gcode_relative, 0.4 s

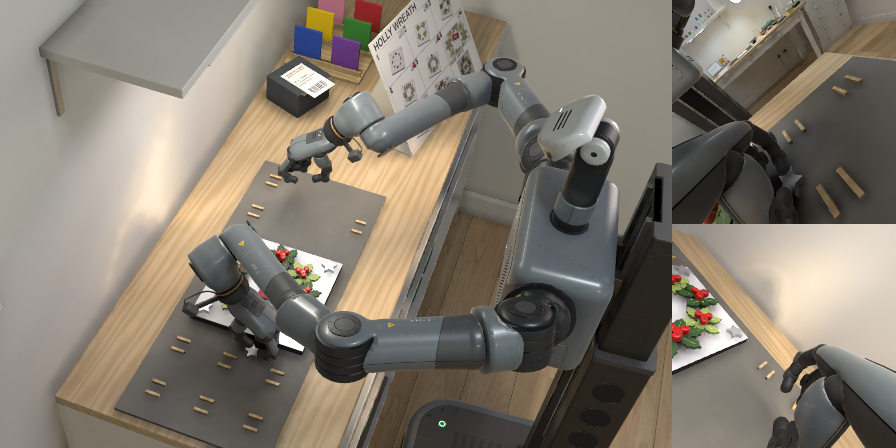R 574 -213 99, 0 0 -100, 98 20 0, 16, tips 17 24 108, 26 68 109, 6 44 74, -13 40 66. L 550 181 11, 0 0 -100, 99 -15 0, 5, tips 17 -30 107, 25 -59 109, 6 -44 70, -13 -41 61. Base. Camera 241 1154 1486, 12 -67 -73, -96 -26 7

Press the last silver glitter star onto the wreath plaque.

T1 G91 G1 X0.0 Y0.0 Z0.0 A0.0 B0.0 C0.0 S16.5
T2 G91 G1 X-1.1 Y-0.8 Z5.5 A0.0 B0.0 C0.2 S0.0
T2 M100 (index) -0.5 1.0 -0.1
T2 M100 (middle) 0.0 -0.1 -3.2
T2 M100 (ring) -0.1 -0.5 -2.9
